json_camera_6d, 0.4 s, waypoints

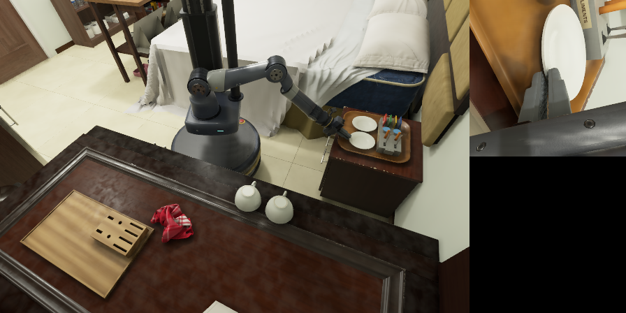R 607 -108 1320, 83 55 9, 38 -44 -81, 6. Base. Camera 996, -8 -65 -75
{"arm": {"position": [0.607, -0.108, 1.320], "rotation": [0.410, -0.709, 0.574, 0.385, -0.436, -0.813], "gripper": 0.006}, "base": [0.000, 0.000, 0.000]}

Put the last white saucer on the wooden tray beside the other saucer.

{"arm": {"position": [0.608, -0.108, 1.318], "rotation": [0.410, -0.708, 0.574, 0.390, -0.433, -0.813], "gripper": 0.013}, "base": [0.000, 0.000, 0.000]}
